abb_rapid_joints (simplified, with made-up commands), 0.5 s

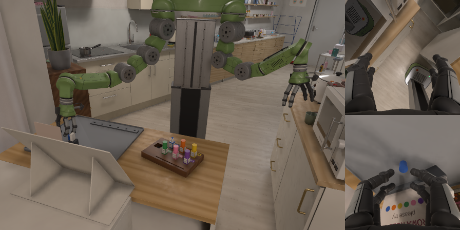R joints 49 35 15 46 149 104 47, 484 -640 61, 14 -10 -99, 62 79 0, 34, tips 18 -25 146, 18 25 147, -18 25 147, -18 -25 147. L joints 45 -15 81 62 70 -159 141, 390 508 254, 15 15 -98, 46 -89 -6, 126, tips 18 74 147, 18 -74 147, -18 -74 147, -18 74 147. Torso joints 807. Base. Camera 1491 -75 672, -90 -3 -43, -5 100 4
T_ROB_R: MoveAbsJ [48.5,34.8,15.2,45.8,149.4,103.8,47.3], v10, fine, tool0;
T_ROB_R: g_MoveTo 33.6;
T_ROB_R: Set_thumb [18.4,-24.6,146.3];
T_ROB_R: Set_index [18.4,25.0,146.6];
T_ROB_R: Set_middle [-18.4,25.1,146.8];
T_ROB_R: Set_ring [-18.4,-25.2,147.0];
T_ROB_L: MoveAbsJ [45.4,-14.8,81.4,62.2,69.9,-158.9,141.3], v10, fine, tool0;
T_ROB_L: g_MoveTo 126.1;
T_ROB_L: Set_thumb [18.4,74.0,146.6];
T_ROB_L: Set_index [18.4,-74.1,146.5];
T_ROB_L: Set_middle [-18.4,-74.1,146.5];
T_ROB_L: Set_ring [-18.4,74.1,146.5];
Set_torso [807.1];
Set_base [0.0,0.0,0.0];

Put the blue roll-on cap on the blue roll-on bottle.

T_ROB_R: MoveAbsJ [48.2,37.2,11.5,42.9,152.0,98.2,49.5], v50, fine, tool0;
T_ROB_R: Set_thumb [18.3,-25.2,146.3];
T_ROB_R: Set_index [18.4,24.9,146.7];
T_ROB_R: Set_middle [-18.4,24.7,147.0];
T_ROB_R: Set_ring [-18.4,-25.1,147.0];
